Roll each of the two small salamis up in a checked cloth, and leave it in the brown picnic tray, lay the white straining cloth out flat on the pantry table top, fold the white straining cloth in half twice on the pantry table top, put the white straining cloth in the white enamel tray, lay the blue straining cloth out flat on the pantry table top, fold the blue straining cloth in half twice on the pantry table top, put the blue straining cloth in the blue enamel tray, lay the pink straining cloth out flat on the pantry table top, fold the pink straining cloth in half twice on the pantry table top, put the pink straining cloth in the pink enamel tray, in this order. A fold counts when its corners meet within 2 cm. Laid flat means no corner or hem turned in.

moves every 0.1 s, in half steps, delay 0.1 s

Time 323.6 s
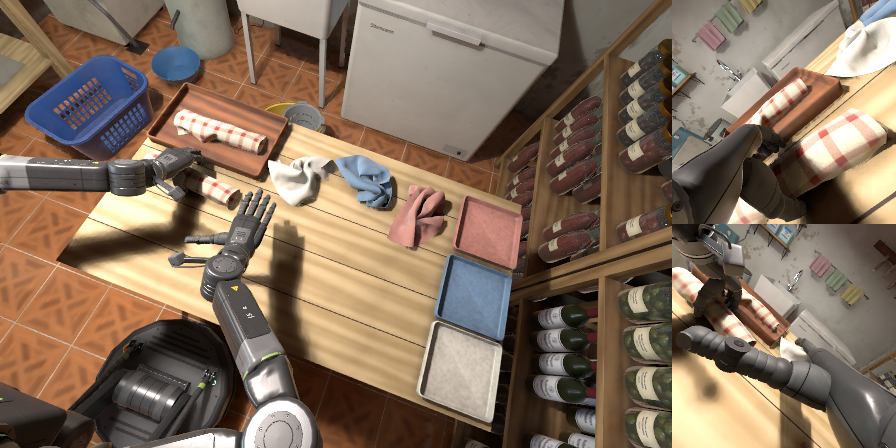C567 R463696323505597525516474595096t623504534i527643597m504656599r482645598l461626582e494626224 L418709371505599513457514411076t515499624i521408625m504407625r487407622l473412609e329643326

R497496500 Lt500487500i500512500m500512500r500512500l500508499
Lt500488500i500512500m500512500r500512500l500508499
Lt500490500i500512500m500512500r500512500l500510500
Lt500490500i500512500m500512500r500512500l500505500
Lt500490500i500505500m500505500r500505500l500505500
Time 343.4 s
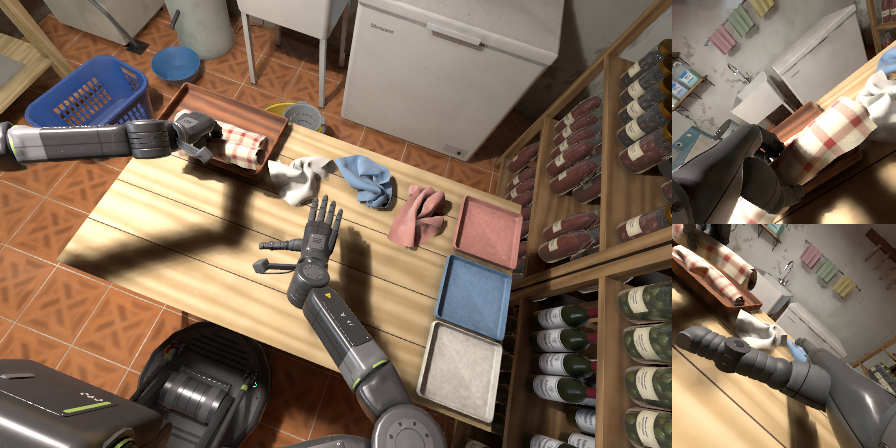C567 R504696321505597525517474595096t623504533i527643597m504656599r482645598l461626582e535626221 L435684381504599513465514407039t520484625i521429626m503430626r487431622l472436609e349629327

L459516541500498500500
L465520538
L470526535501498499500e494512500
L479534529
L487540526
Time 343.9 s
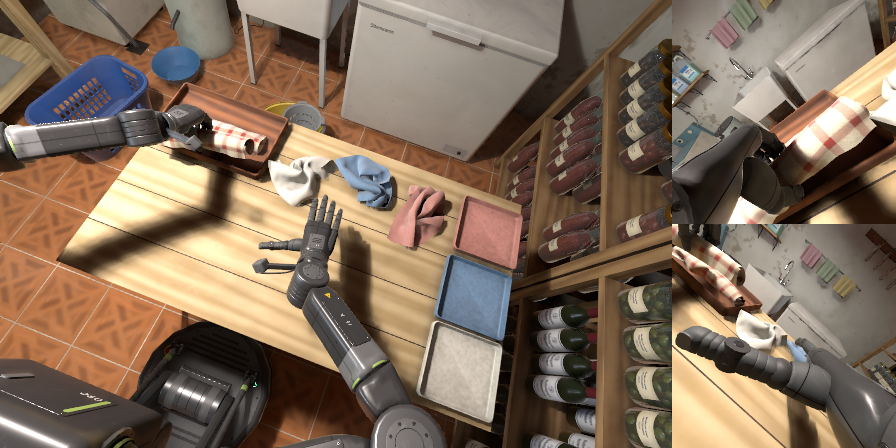C567 R504696321505597525517474595096t623504533i527643597m504656599r482645598l461626582e535626221 L427690391504599514466514407039t520484625i521429626m503430626r487431622l472436609e345633327

L496536516
L500524508
L500508503
hold
hold
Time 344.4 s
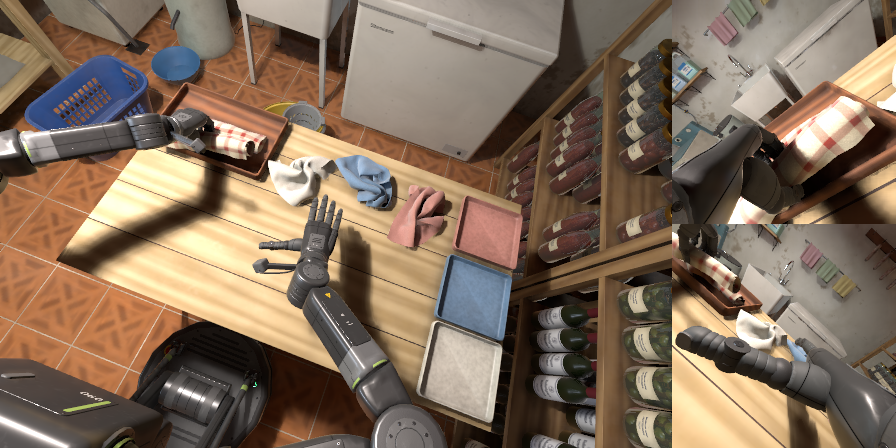C567 R504696321505597525517474595096t623504533i527643597m504656599r482645598l461626582e535626221 L426697395504599514467514407039t520484625i521429626m503430626r487431622l472436609e347637327

hold
hold
L499500499
L499504501
L500508503
L500510506
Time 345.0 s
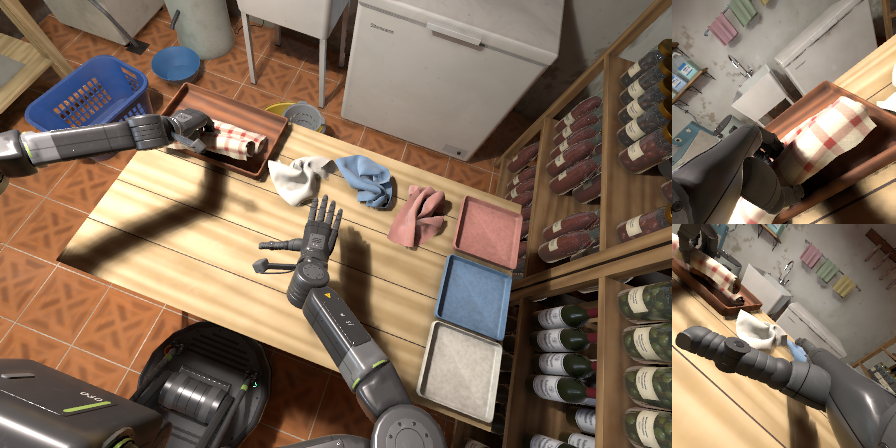C567 R504696321505597525517474595096t623504533i527643597m504656599r482645598l461626582e535626221 L426698395504599514467514407039t520484625i521429626m503430626r487431622l472436609e348638327

L500512506
L500512506
L500510506
L502510507
L502510507
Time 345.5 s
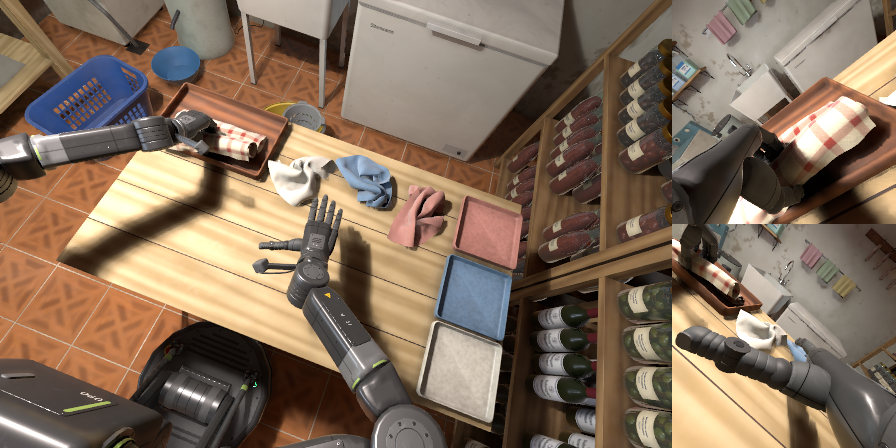C567 R504696321505597525517474595096t623504533i527643597m504656599r482645598l461626582e535626221 L427702397504599514467514407039t520484625i521429626m503430626r487431622l472436609e350640327

L502510507
L500510506
L500512503
L499514501
L499514501
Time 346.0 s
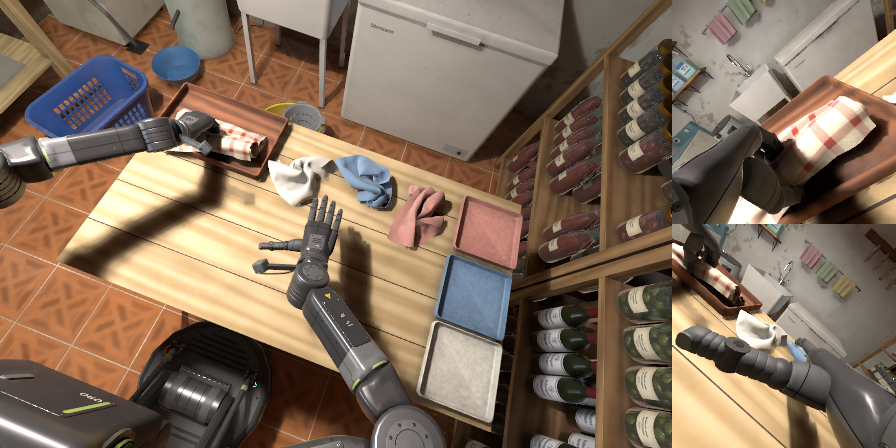C567 R504695321505597525517474595096t623504533i527643597m504656599r482645598l461626582e535626221 L428704399504599515467515407039t520484625i521429626m503430626r487431621l472437609e352642327

L497514500
hold
hold
hold
hold
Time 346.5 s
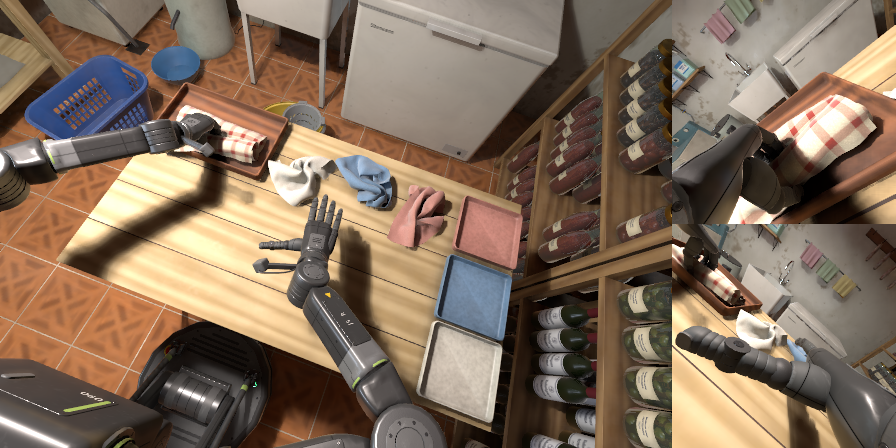C567 R504696321505597525517474595096t623504533i527643597m504656599r482645598l461626582e535626221 L428707399504599514467515407039t520484625i521429626m503430626r487431621l472436609e353643327

hold
hold
hold
hold
hold
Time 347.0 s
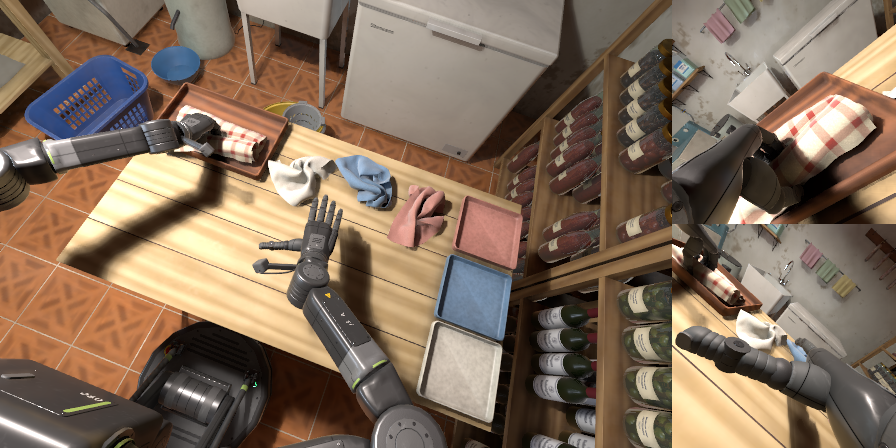C567 R504696321505597525517474595096t623504533i527643597m504656599r482645598l461626582e535626221 L428707399504599514467515407039t520484625i521429626m503430626r487431621l472436609e353643327

hold
hold
hold
hold
hold
hold
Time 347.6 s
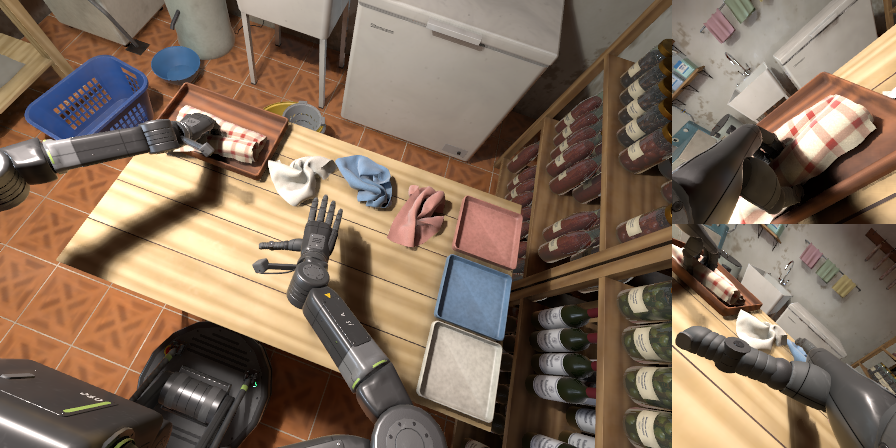C567 R504696321505597525517474595096t623504533i527643597m504656599r482645598l461626582e535626221 L428707399504599514467515407039t520484625i521429626m503430626r487431621l472436609e353643327

hold
hold
hold
hold
hold
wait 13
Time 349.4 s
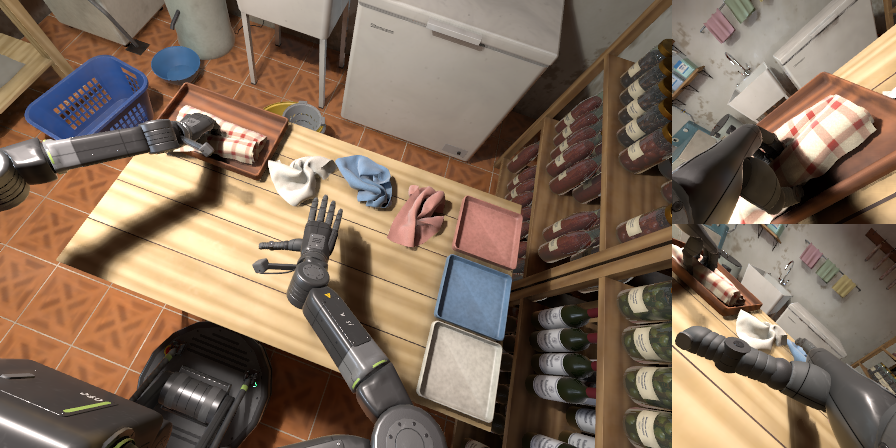C567 R504696321505597525517474595096t623504533i527643597m504656599r482645598l461626582e535626221 L428707399504599514467515407040t519484625i521429626m503430626r487432621l473437609e353643327

hold
hold
hold
hold
hold
Lt499466491
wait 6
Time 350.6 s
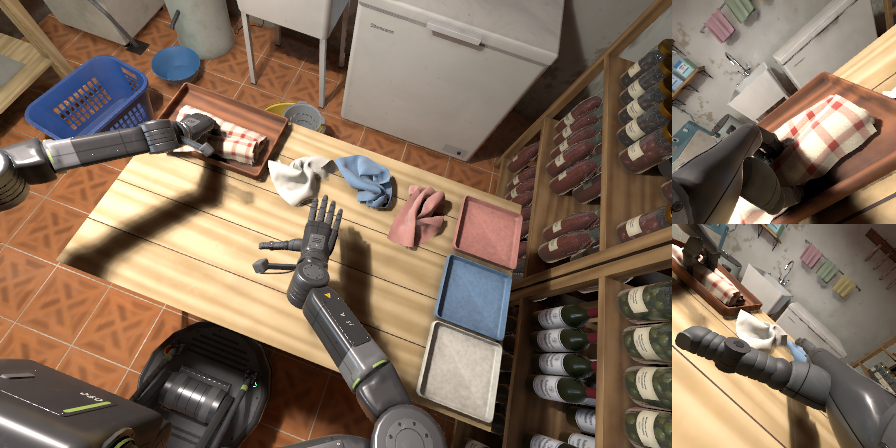C567 R504696321505597525517474595096t623504533i527643597m504656599r482645598l461626582e535626221 L428707399504599514467515407040t519485625i521429626m503430626r487432621l473437609e353643327

hold
hold
hold
hold
hold
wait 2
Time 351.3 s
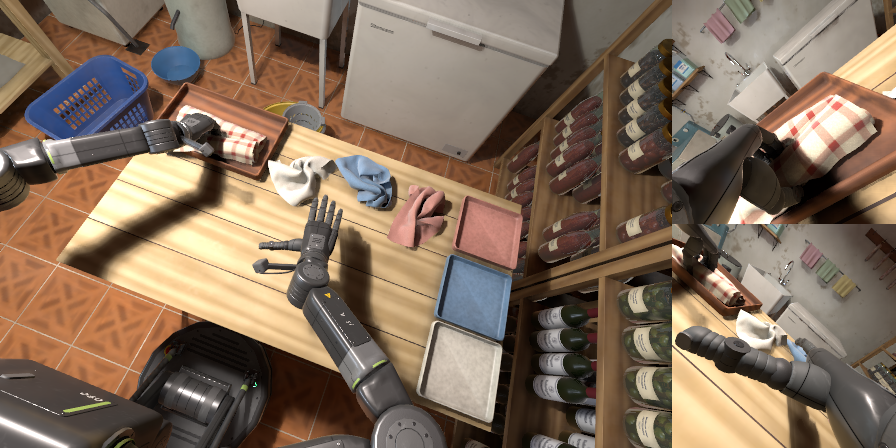C567 R504696321505597525517474595096t623504533i527643597m504656599r482645598l461626582e535626221 L428707399504599514467515407040t519485625i521429626m503430626r487432621l473437609e353643327

L499494501
L499492504
L502492507
L500492508
L502494510500502500500
L502496510
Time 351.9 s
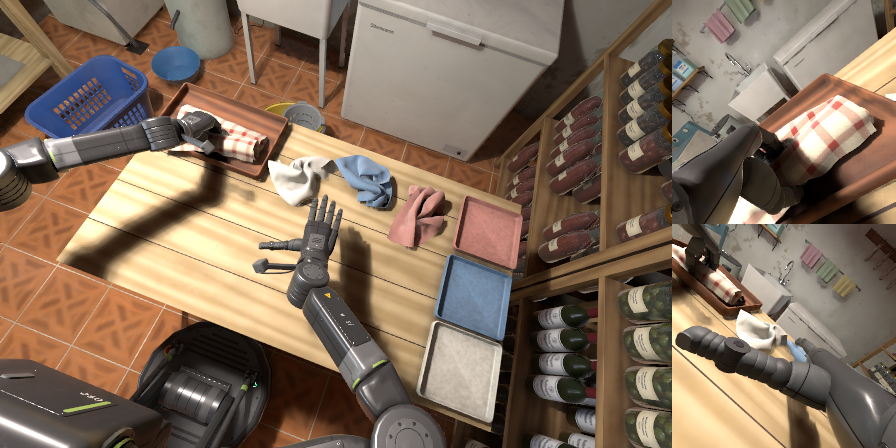C567 R504696321505597525517474595096t623504533i527643597m504656599r482645598l461626582e535626221 L428706401504599514467515407040t519485625i521429626m503430626r487431621l473437609e354643327

L503498508499502499500
L502500510500504500500
L502500510
L500502508500502500500
L500504503
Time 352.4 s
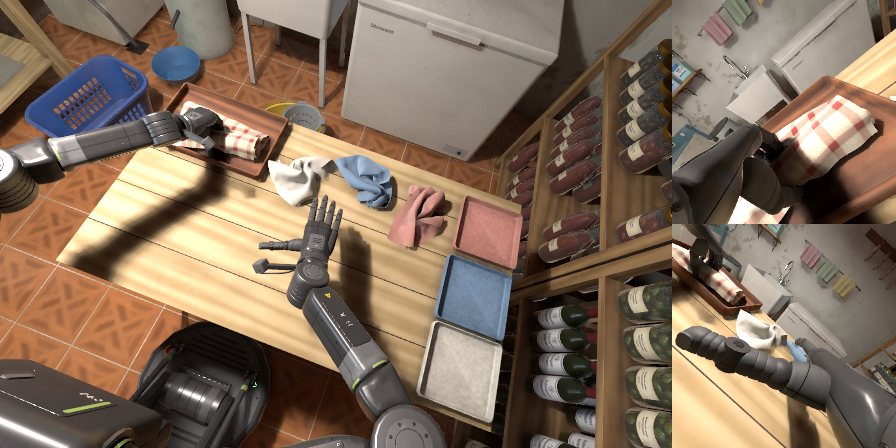C567 R504696321505597525517474595096t623504533i527643597m504656599r482645598l461626582e535626221 L429706403505599514464515408040t519485625i521429626m503430626r487431622l473437609e357644326

L499504499
L499502499
hold
hold
hold
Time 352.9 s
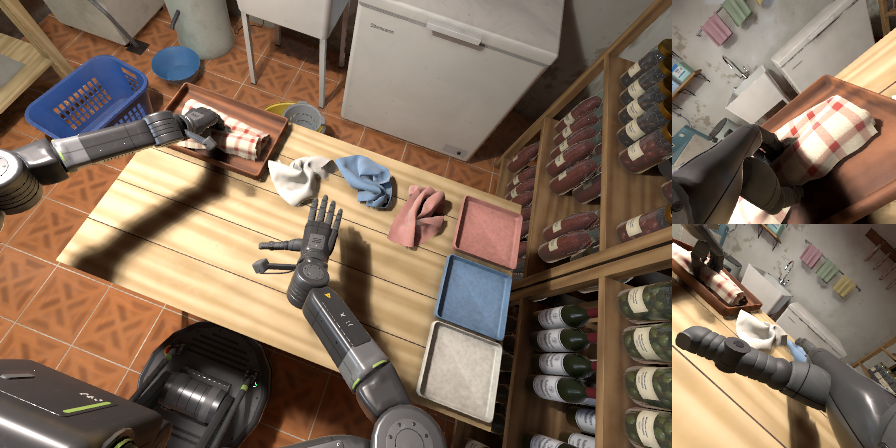C567 R504696321505597525517474595096t623504533i527643597m504656599r482645598l461626582e535626221 L430707404505599514464515408040t519485625i521429626m503430626r487431622l473437609e358644326

hold
hold
hold
hold
hold
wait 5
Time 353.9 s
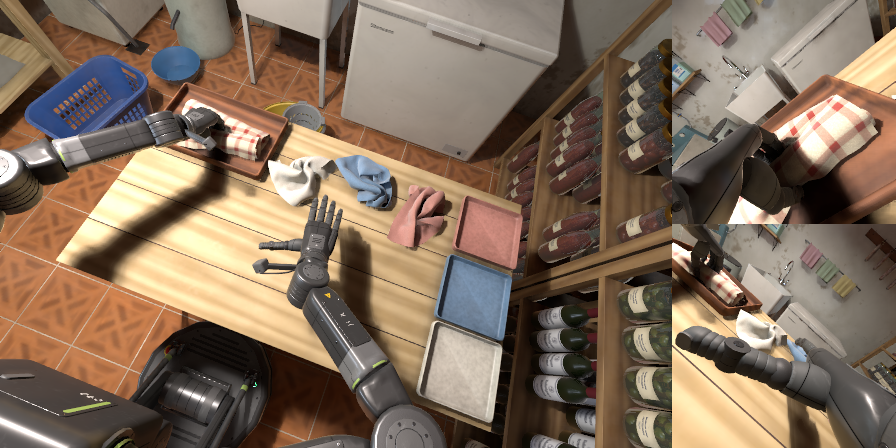C567 R504696321505597525517474595096t623504533i527643597m504656599r482645598l461626582e535626221 L430707404504599514464515408040t519485625i521429626m503430626r487431621l473437609e358644326

hold
hold
hold
hold
hold
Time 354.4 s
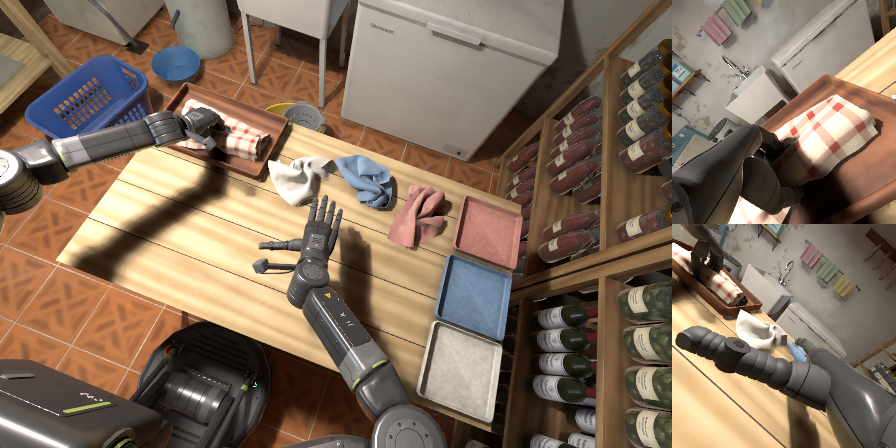C567 R504696321505597525517474595096t623504533i527643597m504656599r482645598l461626582e535626221 L430707404504599514464515408040t519485625i521429626m503430626r487431621l473437609e358644326

L497498497t499468492i500518495m501509497r500502499l500499500e500492500
L496498496t497481497i500507498m501501499r500496500l499492501
L494496495t496498500i500494500m501491500r500488500l498482501
L494494495t496505500i500489500m500488500r500487500l500484500
Lt498507499i500489499m500489499r500489500l501489499
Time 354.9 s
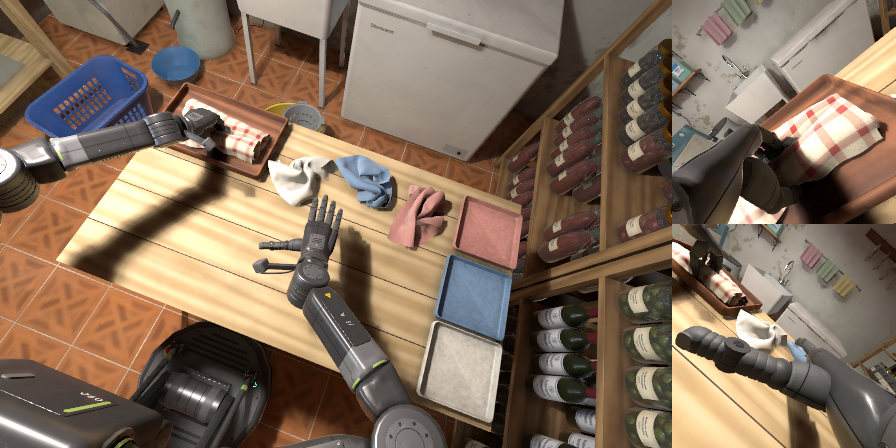C567 R504696321505597525517474595096t623504533i527643597m504656599r482645598l461626582e535626221 L429707404505599514464515408044t516483625i521425626m504424626r487424622l471424610e358643326

Lt499507499m500491499l501493499
Lt500503500i500498500r500498500
Lm500499500
Li500501500m500502500
Lt500499500
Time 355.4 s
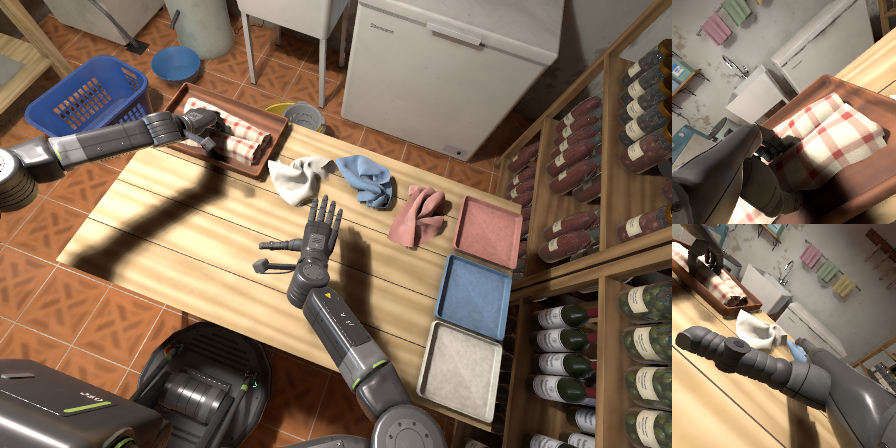C567 R504696321505597525517474595096t623504533i527643597m504656599r482645598l461626582e535626221 L429706403505599514464515408060t515490624i521416626m504414625r487416622l472414609e357643327

hold
L498500496
hold
hold
hold
L499484499
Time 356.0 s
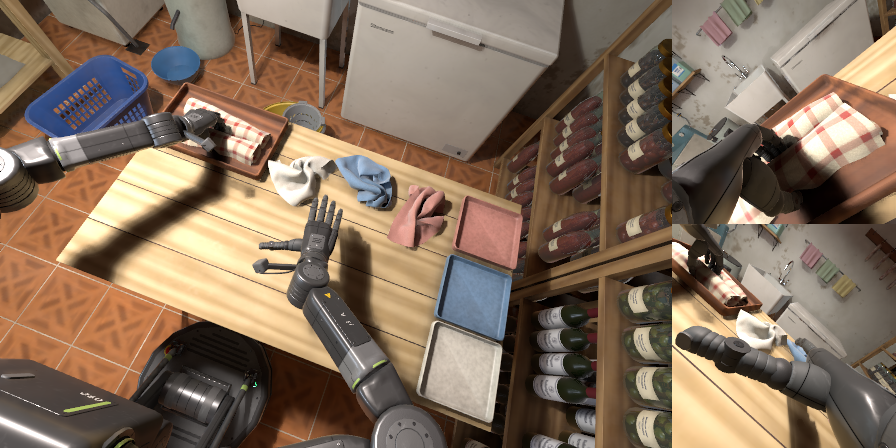C567 R504696321505597525517474595096t623504533i527643597m504656599r482645598l461626582e535626221 L429707403505599514464515408058t515490624i521417625m504416625r487416622l472414609e357643327

L497468497
L498452496
L497446494
L498444493
L501448487
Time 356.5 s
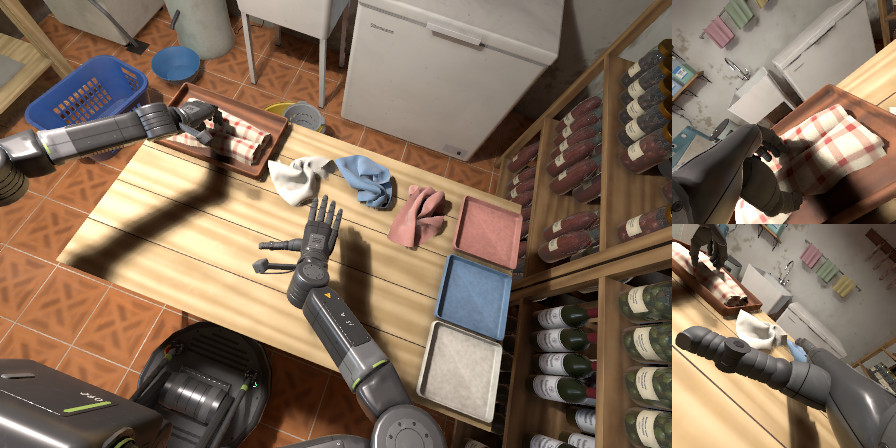C567 R504696321505597525517474595096t623504533i527643597m504656599r482645598l461626582e535626221 L429697403505599514464515408058t515490624i521417625m504416625r487416622l472414609e355639327

L506456479499504501500
L509458473499506501500
L513464463499508499500e486474501
L515468454499508499500
L516472450500508500500
